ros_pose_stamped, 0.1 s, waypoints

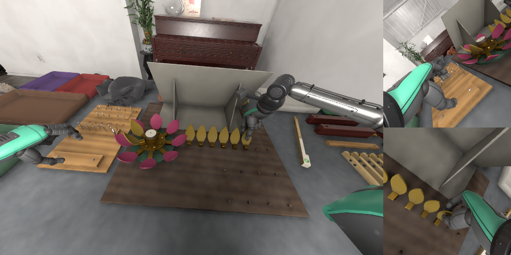R 427 -362 51, -42 15 -89, 84 -30 -45, 0, tips 15 39 124, 22 53 124, 8 52 125, -10 40 63, -21 39 57. L 491 239 96, 33 -26 -91, -71 57 -42, 58, tips 15 -10 124, 24 -84 125, 6 -83 126, -10 -41 66, -21 -39 60. Base. Camera 173 -27 429, 66 -25 -70, -29 -95 6
right_pose: {position: {x: 0.4268, y: -0.3623, z: 0.0509}, orientation: {x: -0.794, y: -0.562, z: 0.133, w: 0.187}}
right_gripper: {position: 0.0000}
right_thumb: {thumb_x: 0.0154, thumb_y: 0.0394, thumb_z: 0.1235}
right_index: {index_x: 0.0218, index_y: 0.0529, index_z: 0.1243}
right_middle: {middle_x: 0.0083, middle_y: 0.0519, middle_z: 0.1248}
right_ring: {ring_x: -0.0099, ring_y: 0.0404, ring_z: 0.0634}
right_little: {little_x: -0.0213, little_y: 0.0391, little_z: 0.0571}
left_pose: {position: {x: 0.4907, y: 0.2392, z: 0.0962}, orientation: {x: -0.423, y: 0.880, z: -0.194, w: 0.095}}
left_gripper: {position: 0.0585}
left_thumb: {thumb_x: 0.0155, thumb_y: -0.0101, thumb_z: 0.1242}
left_index: {index_x: 0.0235, index_y: -0.0837, index_z: 0.1255}
left_middle: {middle_x: 0.0061, middle_y: -0.0834, middle_z: 0.1255}
left_ring: {ring_x: -0.0100, ring_y: -0.0406, ring_z: 0.0660}
left_little: {little_x: -0.0211, little_y: -0.0390, little_z: 0.0599}
base: {forward: 0.0000, left: 0.0000, turn_left: 0.000}

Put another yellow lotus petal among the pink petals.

right_pose: {position: {x: 0.4268, y: -0.3623, z: 0.0549}, orientation: {x: -0.796, y: -0.562, z: 0.131, w: 0.183}}
right_gripper: {position: 0.0005}
right_thumb: {thumb_x: 0.0201, thumb_y: 0.0717, thumb_z: 0.1068}
right_index: {index_x: 0.0196, index_y: 0.0379, index_z: 0.1172}
right_middle: {middle_x: 0.0041, middle_y: 0.0356, middle_z: 0.1145}
right_ring: {ring_x: -0.0099, ring_y: 0.0404, ring_z: 0.0589}
right_little: {little_x: -0.0199, little_y: 0.0391, little_z: 0.0546}
left_pose: {position: {x: 0.4907, y: 0.2394, z: 0.0960}, orientation: {x: -0.421, y: 0.881, z: -0.195, w: 0.094}}
left_gripper: {position: 0.0588}
left_thumb: {thumb_x: 0.0168, thumb_y: -0.0097, thumb_z: 0.1242}
left_index: {index_x: 0.0235, index_y: -0.0846, index_z: 0.1255}
left_middle: {middle_x: 0.0061, middle_y: -0.0836, middle_z: 0.1255}
left_ring: {ring_x: -0.0100, ring_y: -0.0409, ring_z: 0.0659}
left_little: {little_x: -0.0216, little_y: -0.0396, little_z: 0.0592}
base: {forward: -0.0003, left: 0.0003, turn_left: 0.000}
